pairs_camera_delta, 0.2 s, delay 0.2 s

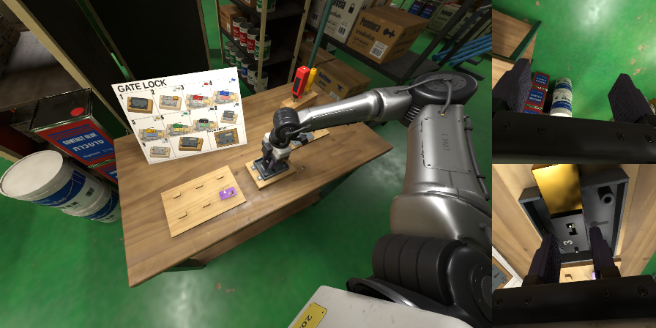R 92 -15 616, -14 58 80, 45 76 -47, 37. L -328 487 -140, 0 53 85, -77 54 -34, 94. Base. Head -39 58. Camera 583, 0 -53 -85

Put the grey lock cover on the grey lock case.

R: position x=+28 y=-36 z=-2 rotation rx=+0.5 ry=+0.8 rz=-0.5 grip=+43 | L: position x=+0 y=+0 z=+0 | base forward=+0 left=+0 turn_left=+0.0
